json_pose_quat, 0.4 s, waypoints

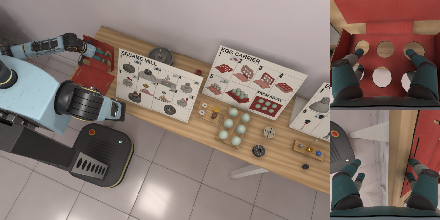R 223 31 -21, 58 -4 -82, 81 -6 58, 101, tips 18 -58 131, 19 59 131, -19 59 131, -19 -57 131. L 465 14 76, 35 -25 -90, 20 96 -19, 88, tips 18 52 131, 19 -53 131, -19 -53 131, -19 52 131. Base. Camera -103 -567 1235, 31 10 -95, 32 -95 0
{"right": {"position": [0.223, 0.031, -0.021], "rotation": [0.221, 0.697, 0.649, 0.208], "gripper": 0.101, "thumb": [0.018, -0.058, 0.131], "index": [0.019, 0.059, 0.131], "middle": [-0.019, 0.059, 0.131], "ring": [-0.019, -0.057, 0.131]}, "left": {"position": [0.465, 0.014, 0.076], "rotation": [0.189, 0.078, 0.972, -0.115], "gripper": 0.088, "thumb": [0.018, 0.052, 0.131], "index": [0.019, -0.053, 0.131], "middle": [-0.019, -0.053, 0.131], "ring": [-0.019, 0.052, 0.131]}, "base": [0.000, 0.000, 0.000]}

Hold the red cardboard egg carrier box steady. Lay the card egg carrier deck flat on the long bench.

{"right": {"position": [0.223, 0.031, -0.022], "rotation": [0.220, 0.698, 0.650, 0.205], "gripper": 0.086, "thumb": [0.018, -0.059, 0.131], "index": [0.019, 0.055, 0.132], "middle": [-0.019, 0.055, 0.132], "ring": [-0.019, -0.058, 0.131]}, "left": {"position": [0.457, 0.021, 0.098], "thumb": [0.018, 0.053, 0.131], "index": [0.019, -0.052, 0.131], "middle": [-0.019, -0.052, 0.132]}, "base": [0.000, 0.000, 0.001]}
